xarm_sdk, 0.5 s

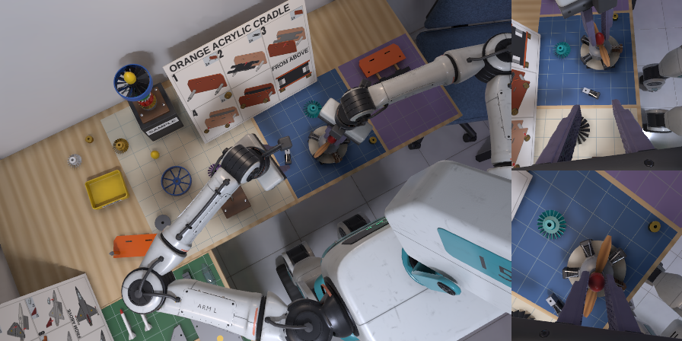R 393 -81 99, 0 0 -100, -90 -44 0, 25. L 391 107 186, 6 -42 -91, -99 -14 0, 50. Base. Camera 228 259 1124, 17 -9 -98, -45 -89 0
right.set_servo_cartesian([393.0, -81.4, 98.7, 180.0, 0.0, -63.8])
right.set_gripper_position(168)
left.set_servo_cartesian([391.5, 106.8, 185.8, 179.9, -24.9, -81.9])
left.set_gripper_position(331)
base.move(0.0, 0.0, 0.0)

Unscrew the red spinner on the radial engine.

right.set_servo_cartesian([393.4, -79.2, 100.7, 179.9, -0.1, -8.6])
right.set_gripper_position(0)
left.set_servo_cartesian([391.1, 106.8, 186.0, 180.0, -24.9, -81.9])
base.move(-0.2, -0.1, 0.0)
